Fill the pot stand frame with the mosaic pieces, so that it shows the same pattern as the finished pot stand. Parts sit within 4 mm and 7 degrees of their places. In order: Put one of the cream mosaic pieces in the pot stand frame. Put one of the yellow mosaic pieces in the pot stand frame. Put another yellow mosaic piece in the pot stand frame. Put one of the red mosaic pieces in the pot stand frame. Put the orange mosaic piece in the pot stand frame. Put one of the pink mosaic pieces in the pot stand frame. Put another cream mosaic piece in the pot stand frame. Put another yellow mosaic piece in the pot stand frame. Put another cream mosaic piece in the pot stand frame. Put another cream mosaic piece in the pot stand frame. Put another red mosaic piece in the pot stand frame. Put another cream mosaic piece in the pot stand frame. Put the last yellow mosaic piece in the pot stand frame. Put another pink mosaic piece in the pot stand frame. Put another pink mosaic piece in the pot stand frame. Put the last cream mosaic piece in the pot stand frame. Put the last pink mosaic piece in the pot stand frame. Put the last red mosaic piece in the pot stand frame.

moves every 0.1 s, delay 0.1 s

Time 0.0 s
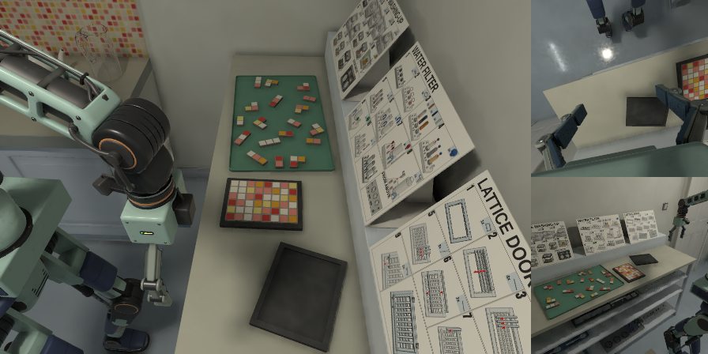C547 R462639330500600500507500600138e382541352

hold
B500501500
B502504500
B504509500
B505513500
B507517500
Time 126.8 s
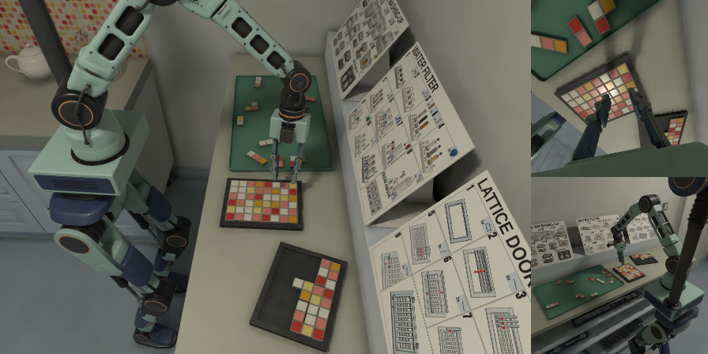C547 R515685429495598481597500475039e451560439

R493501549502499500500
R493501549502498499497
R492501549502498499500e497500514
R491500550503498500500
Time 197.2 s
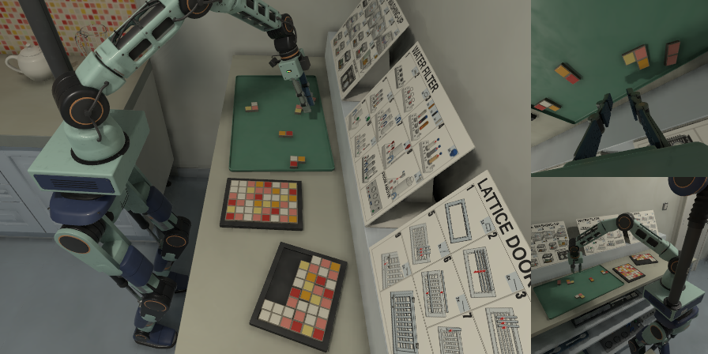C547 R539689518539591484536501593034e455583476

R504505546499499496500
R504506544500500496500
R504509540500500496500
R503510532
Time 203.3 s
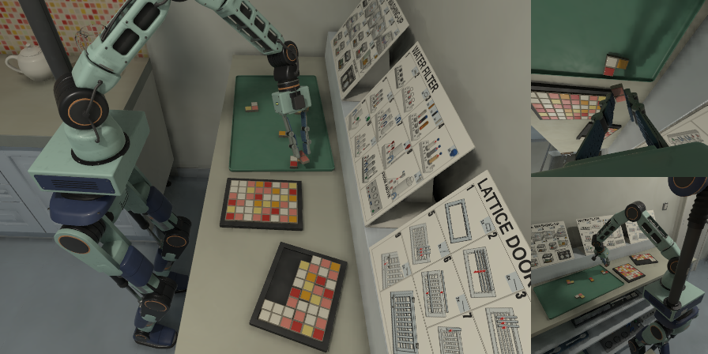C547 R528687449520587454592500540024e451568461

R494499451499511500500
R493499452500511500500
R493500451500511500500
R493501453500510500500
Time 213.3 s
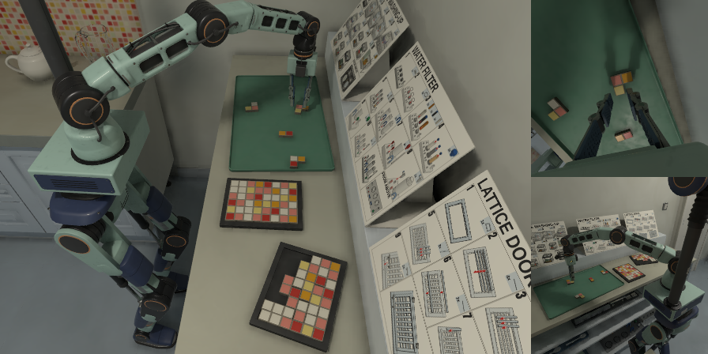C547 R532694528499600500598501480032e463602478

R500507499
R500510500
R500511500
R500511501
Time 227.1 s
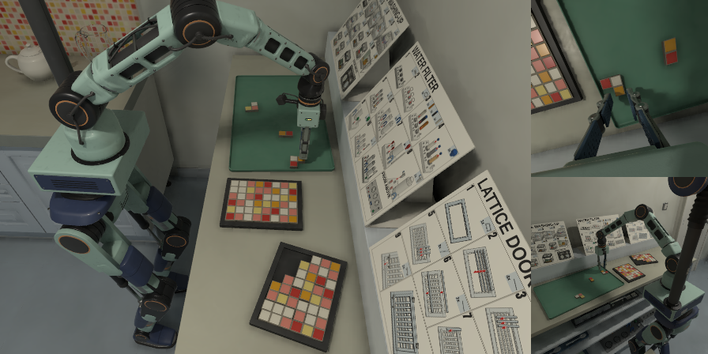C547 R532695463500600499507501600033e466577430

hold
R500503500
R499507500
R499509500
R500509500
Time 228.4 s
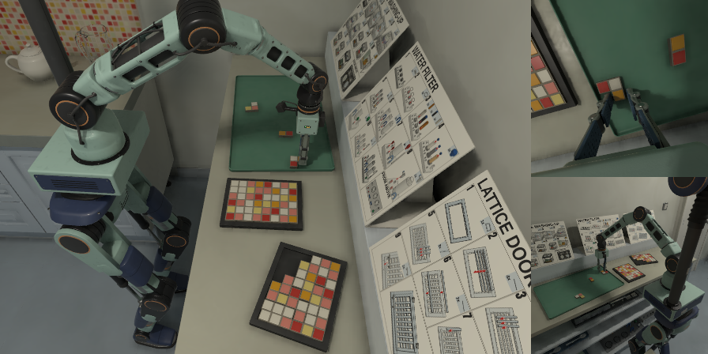C547 R532701463500600499507501600033e468581430

R500500500500500500484
hold
hold
hold
hold
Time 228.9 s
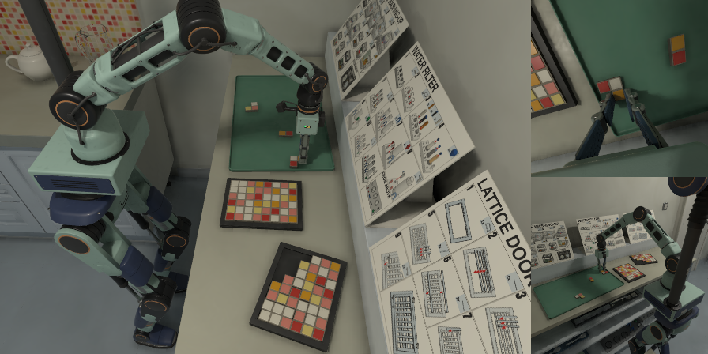C547 R532701463500600499507501600024e468581430

hold
R500500500500500500504
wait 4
R500498500
R500497500
R500495499
R501495499
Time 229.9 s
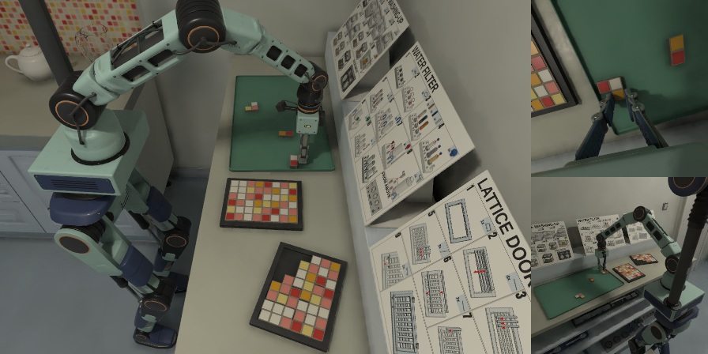C547 R532701463500600499507501600024e468580430

R501494500
R500492500
R499488494
R497484485500501500500
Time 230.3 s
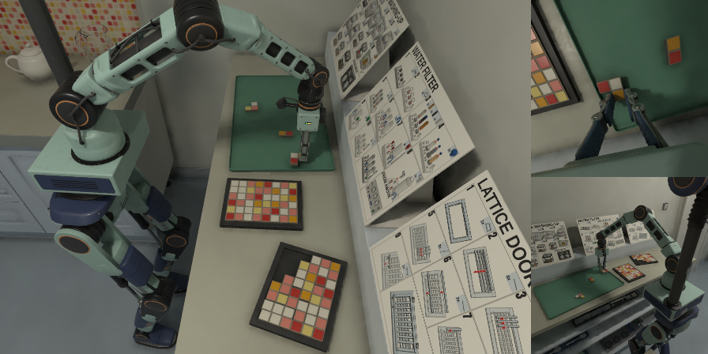C547 R532697463500600499507501600024e467579430

R496484473500502500500
R494487463500503500500
R494491456500504500500
R495492453500504501500e490491473
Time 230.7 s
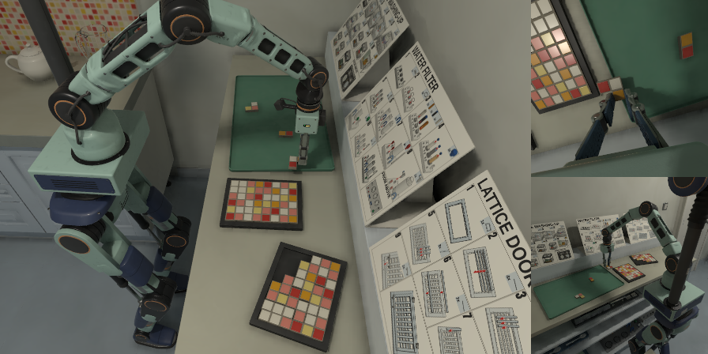C547 R530691447501600499512501599024e461571422

R494494453500504501500
R493495451500503500500
R493496451500503500500
R493496451500504501500
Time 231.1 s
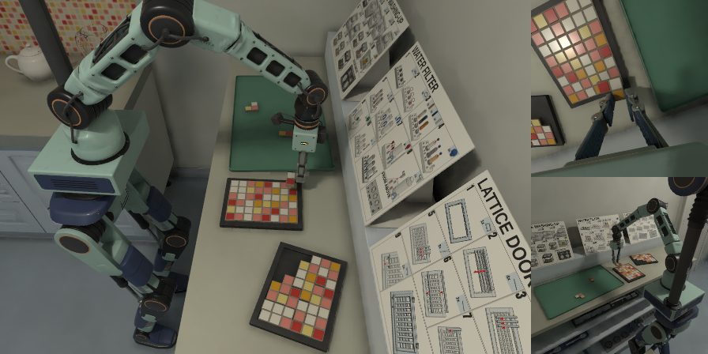C547 R527688426501600500517500599024e456568411

R494498449500504501500
R495500448499504500500
R494501448499504500500
R493502451499504500500e491503476
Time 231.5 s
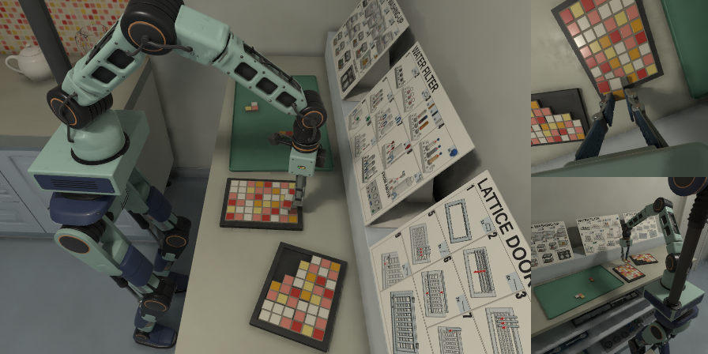C547 R524688406500600500522500598024e453567404

R492502452500504500500
R492502452500504500500
R493504451500504500500
R495506451499503500500
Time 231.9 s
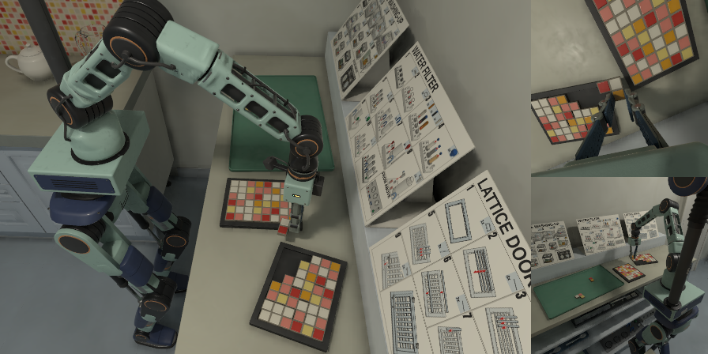C547 R521689385500600500528500596024e449569394

R496508454499503500500
R495510459500503500500
R495511468500503500500
R495511477
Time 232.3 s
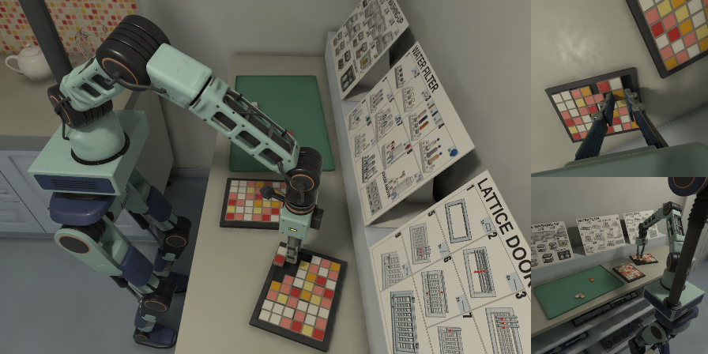C547 R518694365500600500533500595024e448575384

R497510488499501499500
R499508496
R499504499
hold
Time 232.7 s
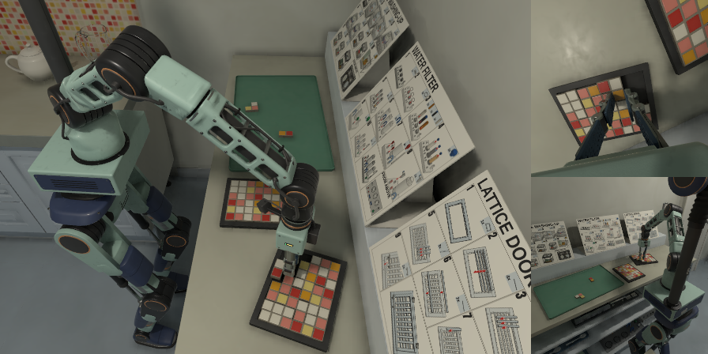C547 R517697362500600499533501594024e448577382

hold
hold
R502500499
R503501499
R502502500
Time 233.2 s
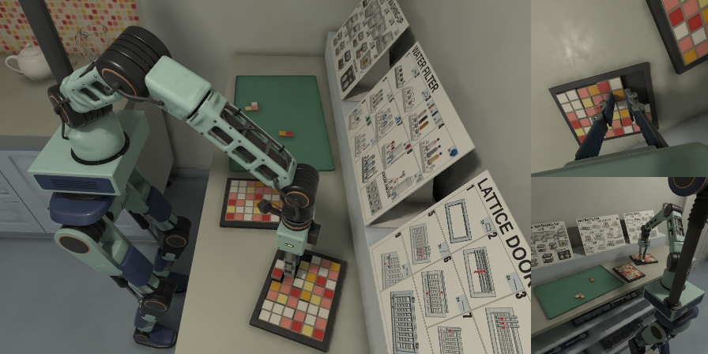C547 R518697361500600499533501594024e448577382

R500502501
R500502500
R500503500
hold
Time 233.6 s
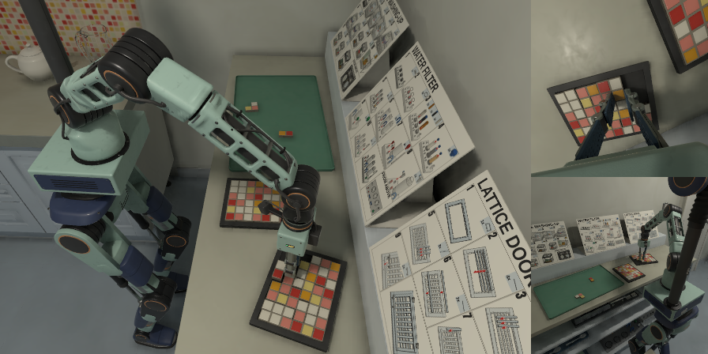C547 R518698361500600499533501594024e449577382

R500502500
hold
R501501499
R501500498
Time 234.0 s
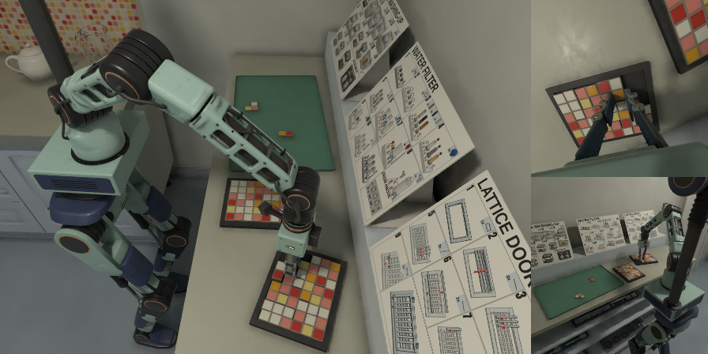C547 R518699361500600499533501594024e449578382

R500500498
hold
R500500499
hold
R500499499
hold
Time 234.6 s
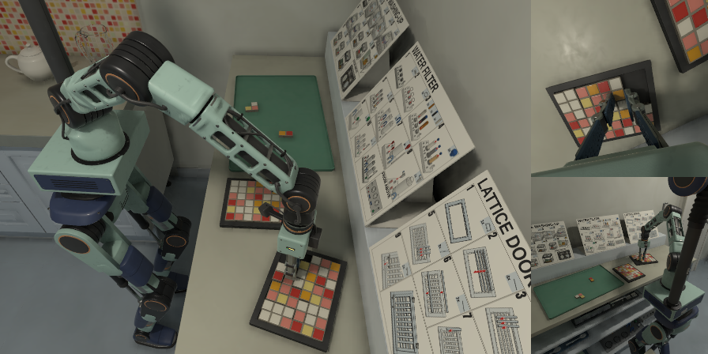C547 R518699360500600499533501594024e449578381

hold
R500500500
R500500500500500500515
R500500500500500500506
hold
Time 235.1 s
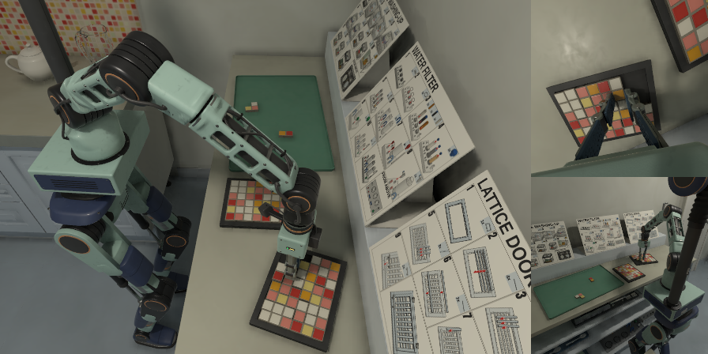C547 R518699360500600499533501594030e449578381

hold
hold
hold
R500499500
R499497499
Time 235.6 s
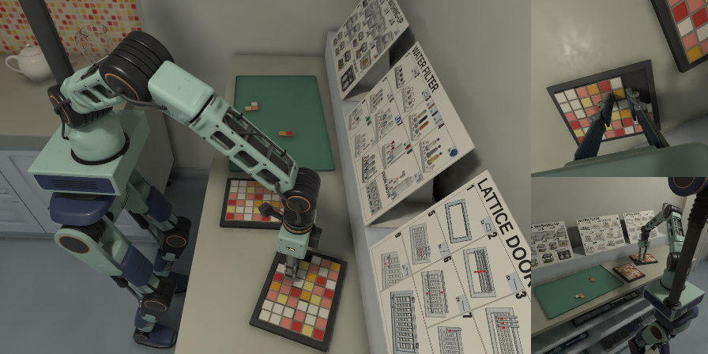C547 R518699360500600499533501594030e449578381

R499496500
R500495501
R500494501
R500492502
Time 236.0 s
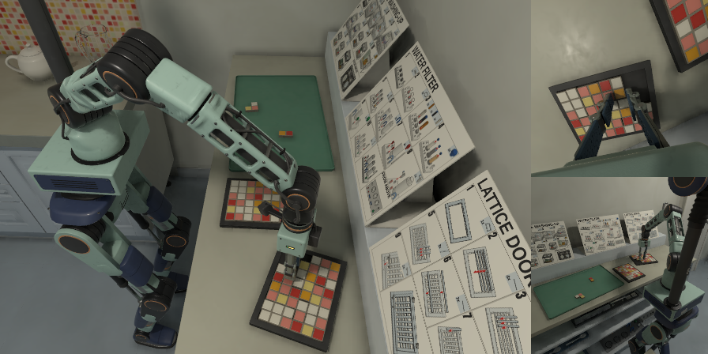C547 R518697360501600499533501594030e448577382

R498490508
R496488516500499500500
R494488527500498501500
R492489536500497501500
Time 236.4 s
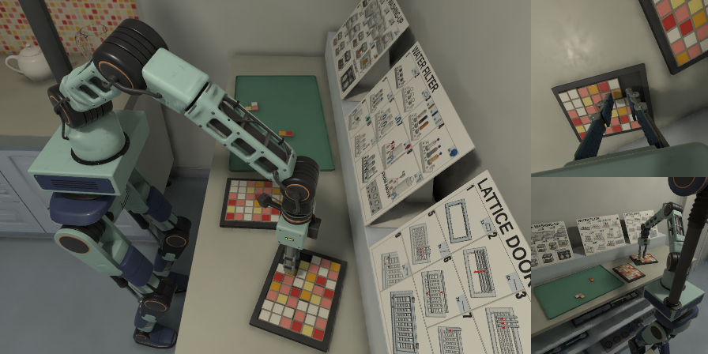C547 R517693364501600499533501594030e447573384

R491491543500496500500e493481516
R490493546501496500500
R489494547501497501500
R491493548500497501504
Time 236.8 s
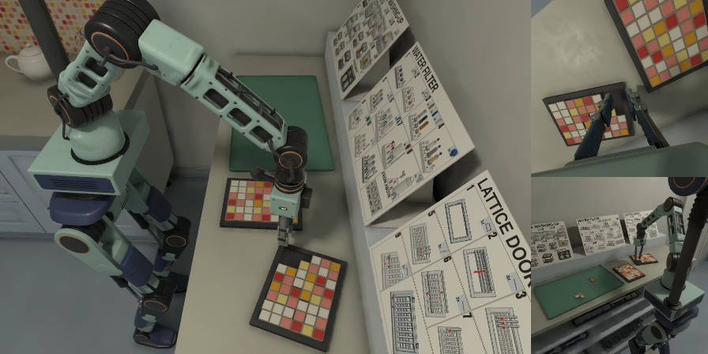C547 R513689382501600499528501596030e444565391

R492494549500496500500
R492496547501496500500
R491496546501497501500
R491496547500497500500
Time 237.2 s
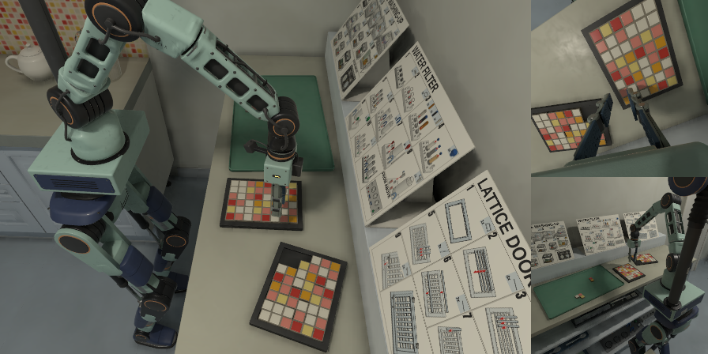C547 R509686405500600499522501597034e443558404

R492497548500496500500
R491499548501496500500e501496516
R491502547501496501503
R490503545500497501503
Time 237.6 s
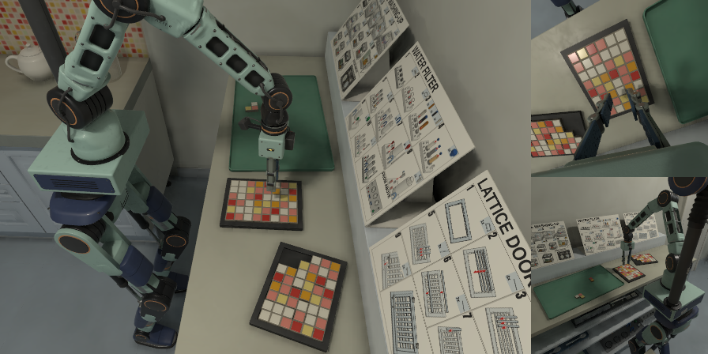C547 R505685426500600499517501599034e443555412

R491502548500497500495
R492500548501496500496
R491499549501496500500
R491499547500496500500
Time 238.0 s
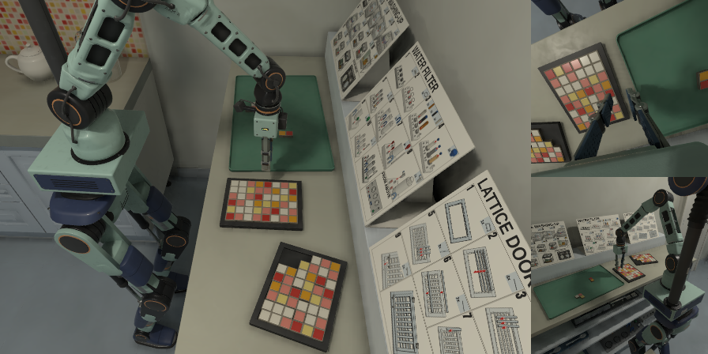C547 R502686447500600499512501599033e444555422

R490500548500496500500
R490502548501497500500
R491503549501497500500e507506519
R491503548501496500500
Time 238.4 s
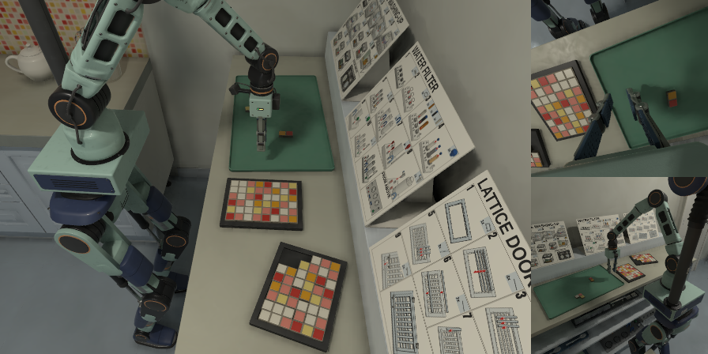C547 R498686468500600499506501600033e446556432

R490502547500496500500
R490500547500497500500
R489501546501497500500
R488502544501496500500
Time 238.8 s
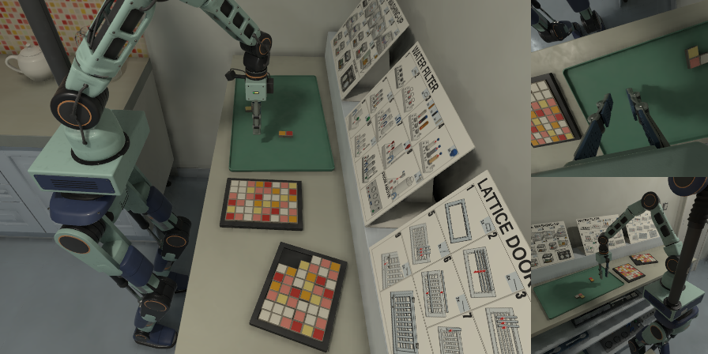C547 R494687486500600499502501600033e448558440

R488503546501496500500
R489504547500496500500
R490506545500497500500e507514525
R490507544501497500500
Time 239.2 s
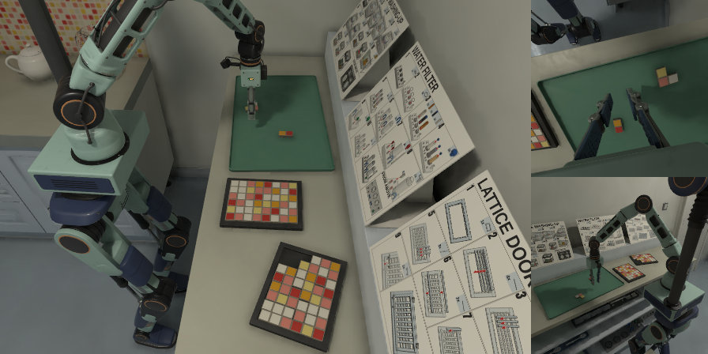C547 R489688508500600499495501600033e451564454

R490508543501497500500
R492508539501497500500
R494508532500497500500
R496508523500498499500
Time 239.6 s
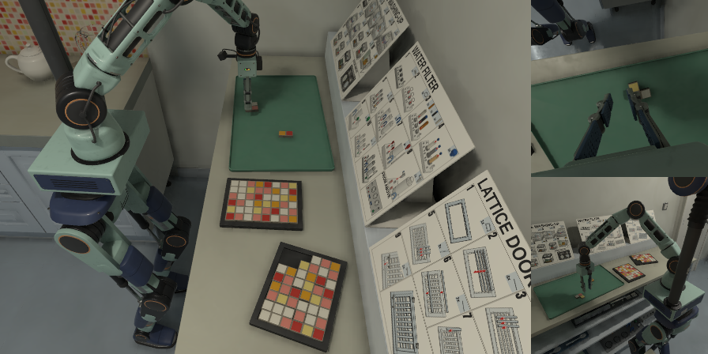C547 R485692526500600499491501600033e453571464

R497507515501499499500
R499505508
R500503502
hold
